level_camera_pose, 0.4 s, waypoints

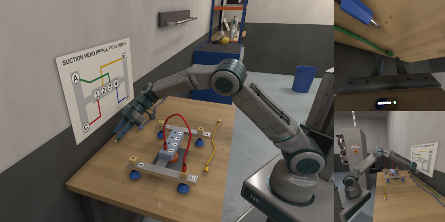R -205 491 734, -62 66 -43, 57 0 -82, 34. Base. Camera 525, 0 46 89, 100 0 0
R449623433438566457557500418034 B500500500

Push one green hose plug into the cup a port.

R449627434439566457557500418034
